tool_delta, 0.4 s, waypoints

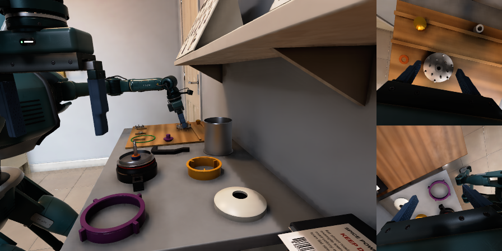R -182 67 286, 0 100 0, -100 0 5, 110. L -35 251 1042, 27 96 4, 16 -1 -99, 87. Base. Camera 286, -1 25 97, 100 4 0

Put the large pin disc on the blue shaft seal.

R500500500 L499500508500501501500
